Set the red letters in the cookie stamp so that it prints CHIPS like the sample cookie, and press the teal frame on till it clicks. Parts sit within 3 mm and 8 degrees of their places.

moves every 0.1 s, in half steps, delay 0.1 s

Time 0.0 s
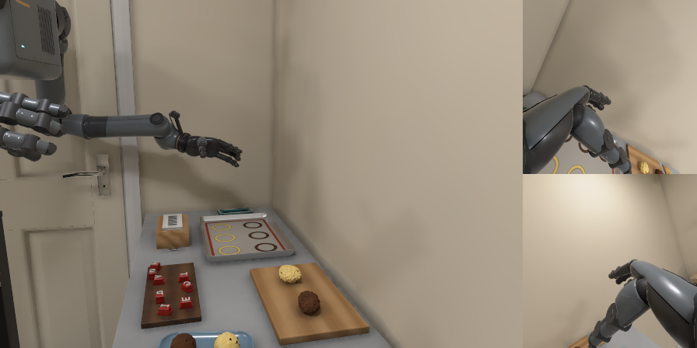C512 R434517363577539551564458435096t517487622i529606624m506607625r482607621e307490392 L472546528550527418416493446096t517513622i529394624m506393625r482393621e338522549

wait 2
L506502499504502503500
L514506498509506509500
L522512499514508516500e532504503
L530516505519506521500e541502507
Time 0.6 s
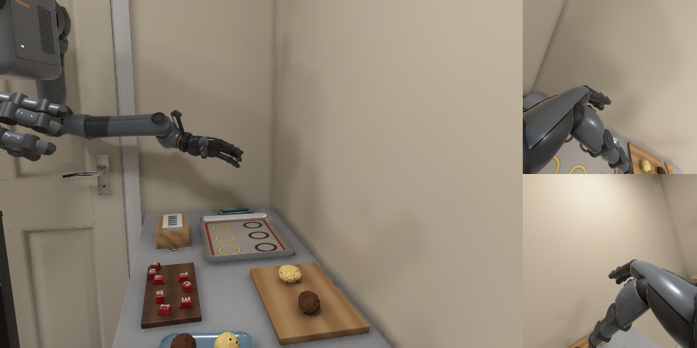C512 R434517363577539551564458435096t517487622i529606624m506607625r482607621e307490392 L474547528548531418415492448096t517513622i529394624m506393625r482393621e341522549

L537516512524504526500e554502504
L541514525529498533500e562502502
L544508541535490536500e571498499
L546498558539480536500e575494500
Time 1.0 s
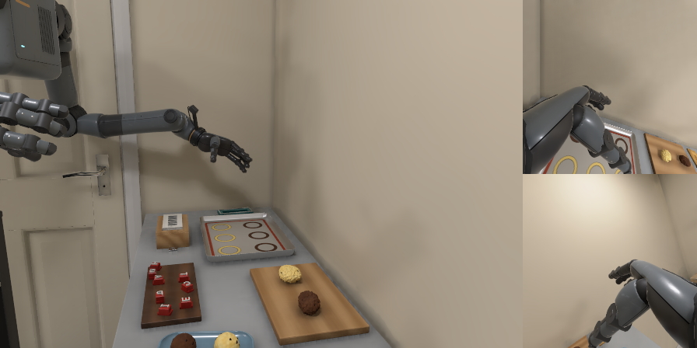C512 R434517363577539551564458435096t517487622i529606624m506607625r482607621e307490392 L481551531537554424416484448096t517513622i529394624m506393625r482393621e352522550

L545482572541470535500e579490498
L542464581542460531500e580486496
L537444587541450523500e578480496
L529426588540446516500e572478495
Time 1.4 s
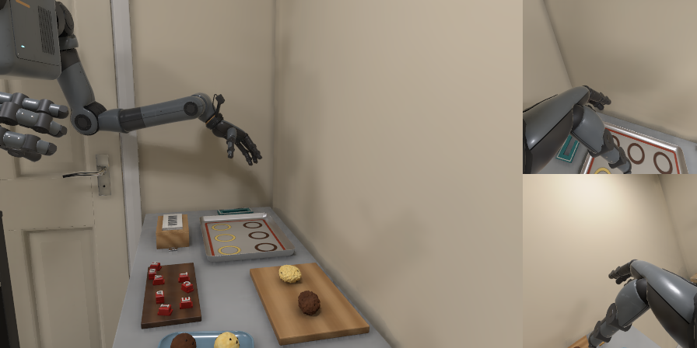C512 R434517363577539551564458435096t517487622i529606624m506607625r482607621e307490392 L490549548532582452434483426096t517513622i529394623m506393625r482393621e369520550

L518416580537446510500
L508414566534448503500
L502420553529452498500
L498432538521462495500
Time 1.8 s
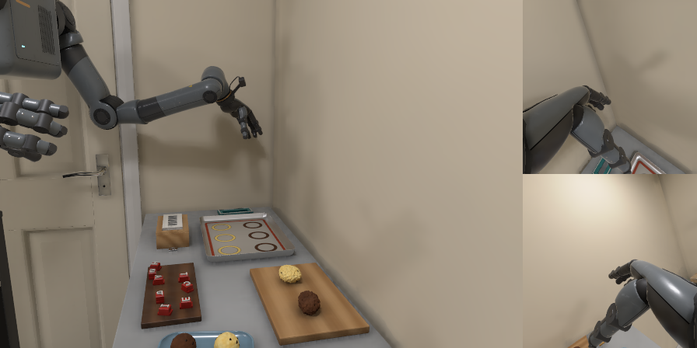C512 R434517363577539551564458435096t517487622i529606624m506607625r482607621e307490392 L495534565536592487466500406096t517513622i529394623m506393625r482393621e384515549

L496450524515474494500
L496474514509486497500
hold
L500500500502500500500
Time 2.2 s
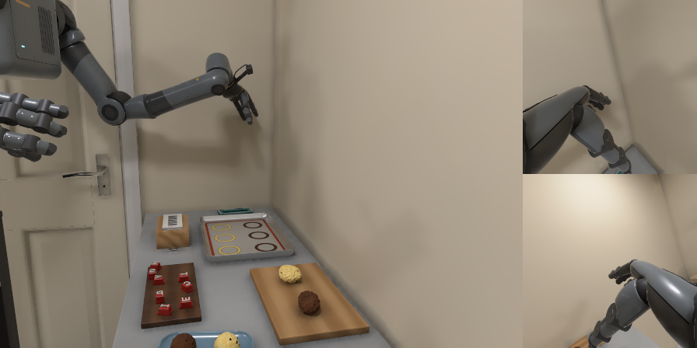C512 R434517363577539551564458435096t517487622i529606624m506607625r482607621e307490392 L495520574540591510492515401096t517513622i529394623m506393625r482393621e389512548

hold
L500500500
hold
Rm500492500r500498500
Rm500470495r502475501
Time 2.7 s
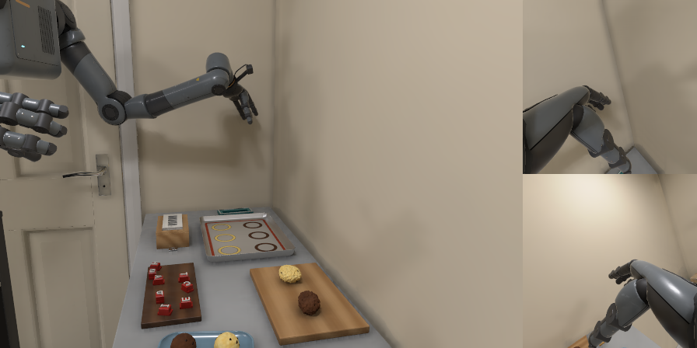C512 R434517363577539551564458435096t517487622i529606624m506607625r482607621e307490392 L495520574539591511492515402096t517513622i529394623m506393625r482393621e389512549

Rm500447475r505445485
Ri500499500m500448454r505440460
Rm500468457r502460446
Rr501485464
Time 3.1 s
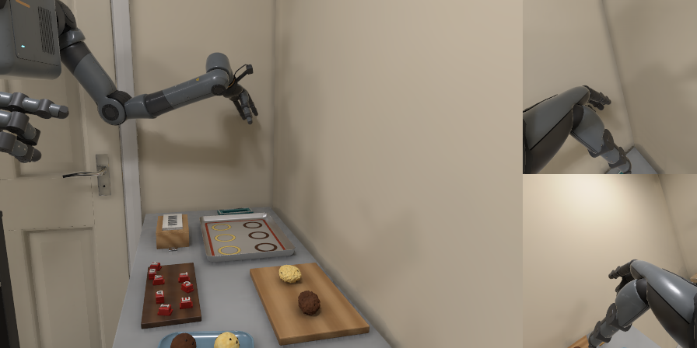C512 R434517363577539551564458435073t517487622i529605624m506549591r487546596e307490392 L495520574539591511492515402096t517513622i529394623m506393625r482393621e389512549

Rm500498491
Rr500500495
Rr500501496
R505508507500500502500
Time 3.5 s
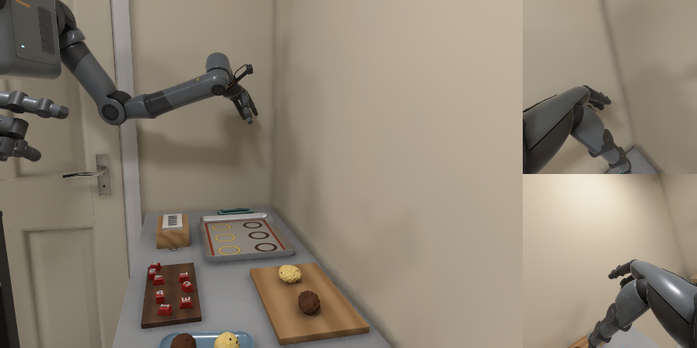C512 R434517363577539551564458435071t517487622i529605624m506544575r487539570e307490392 L495520574539591511492515402096t517513622i529394623m506393625r482393621e389512549

R515528523499498508500
R525552544498496516500
R536574568497494522500
R540590591494490527500e526522490
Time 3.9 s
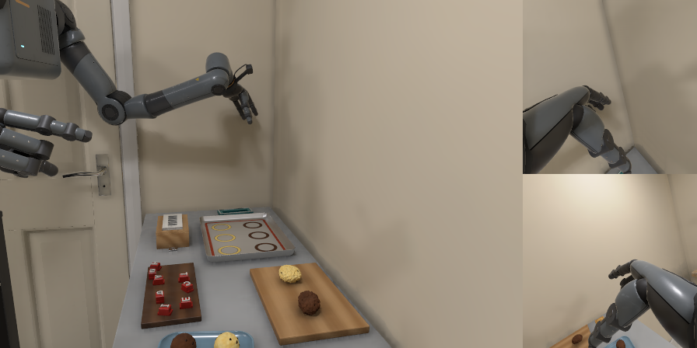C512 R438525370572546552568463437071t517487622i529605624m506544575r487540567e308491391 L494520574539591511492515402096t517513622i529394623m506393625r482393621e389512549

R537602611489488533500e532526489
R531606628483486534500
R521604639477484533500
R508596643471484530500
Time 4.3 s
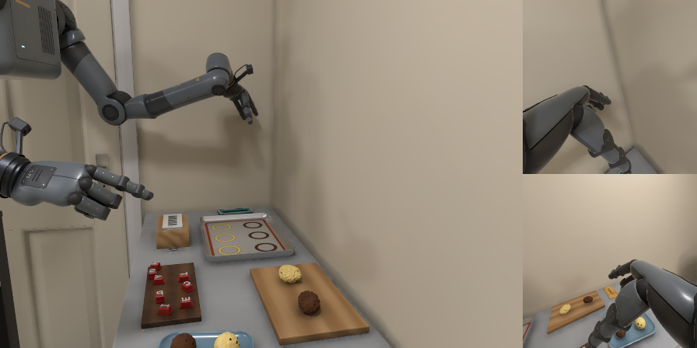C512 R445546393557563553580474446071t517487622i529605624m506544575r487540567e315497389 L495520574539591511492515402096t517513622i529394623m506393625r482393621e389512549

R496582641466482525500e545522483
R484566631463480518500e546516475
R473552619460480510500e546512475
R468536602463482504500e544510479
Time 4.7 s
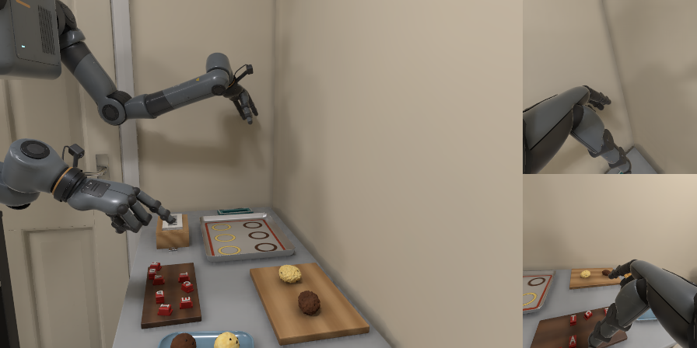C512 R444565423537584540590478463071t517487622i529605624m506544575r487540567e325503387 L495520574539591511492515401096t517513622i529394623m506393625r482393621e389512549

R466522586468484499500e539510482
R467512570470486495500e535508485
R471504556475488494500e530506489
R477500541483492493500e524504492
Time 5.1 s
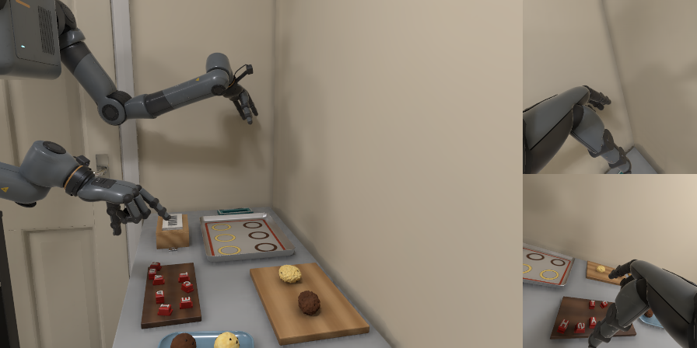C512 R436571444534592518593469483071t517487622i529605624m506544575r487540567e333505383 L495520574539591511492515402096t517513622i529394623m506393625r482393621e389512549

R484498526491494495500e515502494
R492498513494496497500e507500497
R497500504
hold
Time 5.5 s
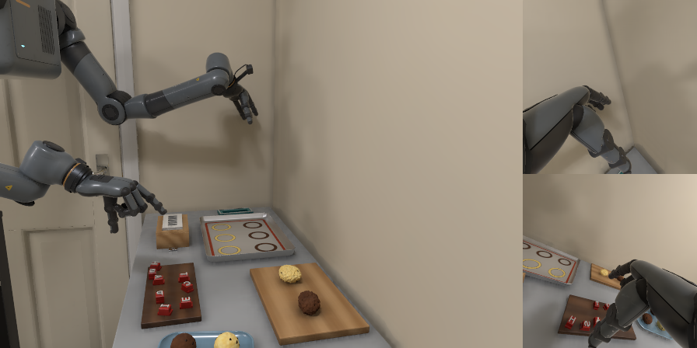C512 R433571449537592513593464489071t517487622i529605624m506544575r487540567e336506382 L495520574539591511492515402096t517513622i529394623m506393625r482393621e389512549

hold
R502512500499500508500t500502500i500496501
R504526501496500515500t500507502i499488502
R508538503492500527500t500512502i498484501
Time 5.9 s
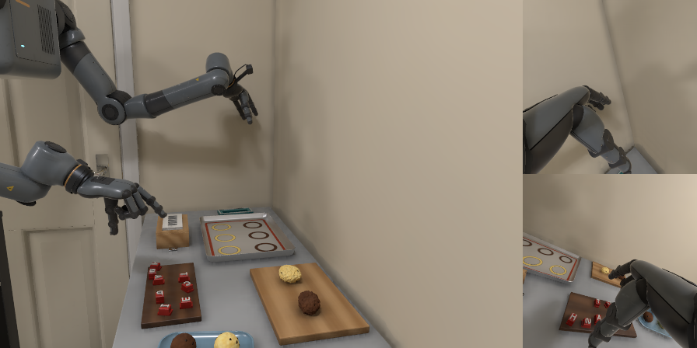C512 R433573449533593512594468489070t517487622i529603624m506544575r487540567e337506383 L494520574539591511492515402096t517513622i529394623m506393625r482393621e389512549

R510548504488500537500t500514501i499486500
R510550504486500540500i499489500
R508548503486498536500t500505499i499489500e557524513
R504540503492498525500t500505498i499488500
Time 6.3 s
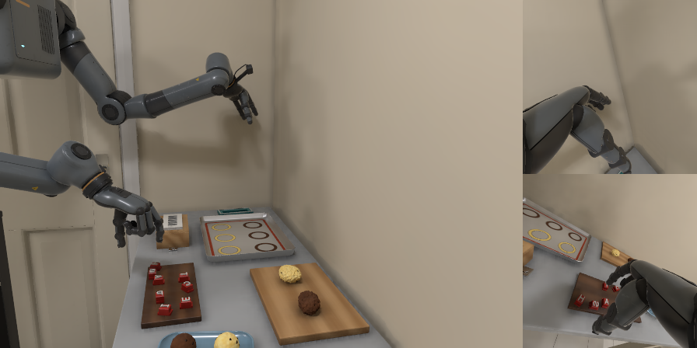C512 R434582449511599504599489491046t517502625i527587625m506544575r487540567e345511387 L495520574539591511492515402096t517513622i529394623m506393625r482393621e389512549

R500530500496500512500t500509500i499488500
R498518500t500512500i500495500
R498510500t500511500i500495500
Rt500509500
